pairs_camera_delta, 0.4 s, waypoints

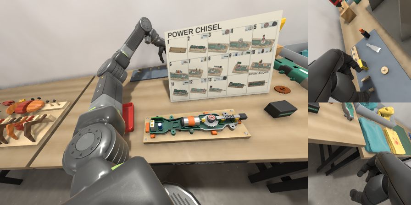R 467 180 32, 23 72 65, 66 -61 44, 18, tips 15 24 124, 15 70 125, 6 43 74, -10 41 66, -22 39 59. L 87 -273 665, 21 61 77, -98 16 14, 28, tips 15 -17 124, 15 -76 125, 6 -43 75, -10 -40 66, -21 -39 59. Base. Head 54 39. Camera 377, -16 -69 -71

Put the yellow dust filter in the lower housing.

R: rotation rx=+0.1 ry=+0.0 rz=-0.1 grip=-1 thumb thumb_x=-1 thumb_y=+0 thumb_z=+0 index index_x=+0 index_y=+0 index_z=+0 middle middle_x=+0 middle_y=+0 middle_z=-1 ring ring_x=+0 ring_y=+0 ring_z=-1 little little_x=+0 little_y=+0 little_z=-1 | L: position x=+65 y=-3 z=+2 rotation rx=+0.5 ry=-0.1 rz=+0.1 grip=+1 thumb thumb_x=+0 thumb_y=+0 thumb_z=+0 index index_x=+0 index_y=+0 index_z=+0 middle middle_x=+0 middle_y=+0 middle_z=+0 ring ring_x=+0 ring_y=+0 ring_z=+0 little little_x=+0 little_y=+0 little_z=-1 | base forward=+0 left=+0 turn_left=+0.0
